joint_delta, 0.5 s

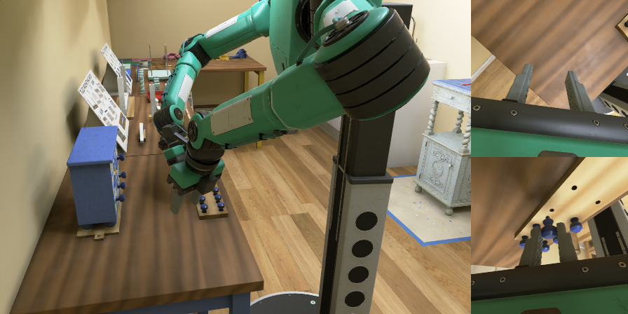R joints 61 34 -104 103 88 -57 -78, 378 -59 66, -37 32 -87, -62 -78 -2, 20. L joints 84 80 -123 134 -130 40 20, 390 297 185, 29 -31 -90, -74 -68 0, 46. Torso joints 856. Base. Camera 343 1092 625, -7 -92 -39, -100 7 1

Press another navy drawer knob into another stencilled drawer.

R561459460529350446561490 B500500500
